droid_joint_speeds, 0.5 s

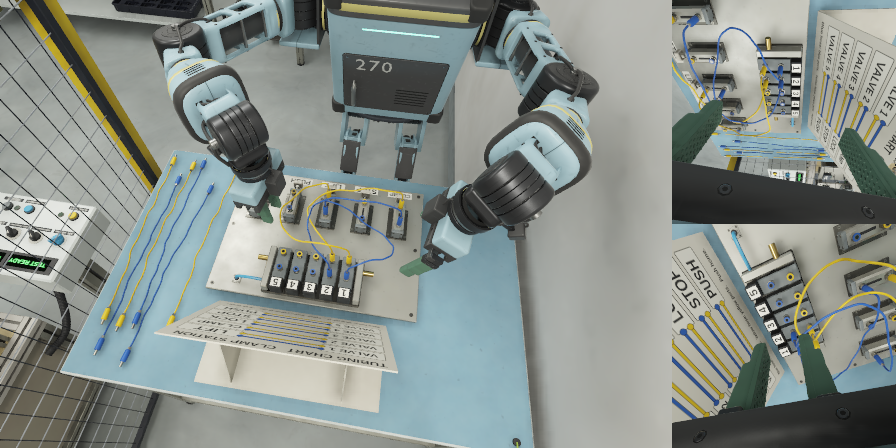R joints 114 36 -84 80 97 -95 -34, 563 -207 292, 2 11 -99, -98 18 0, 28. L joints 117 10 -81 40 109 -96 -70, 619 74 347, -9 -37 -93, 97 -25 1, 110. Torso joints 473. Base. Camera 943 -26 911, -51 -7 -86, -15 99 1

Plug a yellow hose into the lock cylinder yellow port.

[-0.02, 0.32, -0.13, 0.29, -0.17, -0.20, 0.53, 0.74, 0.00, 0.00, 0.00, 0.00, 0.00, 0.00, 0.00, 0.00, 0.000, 0.000, 0.000, 0.000]
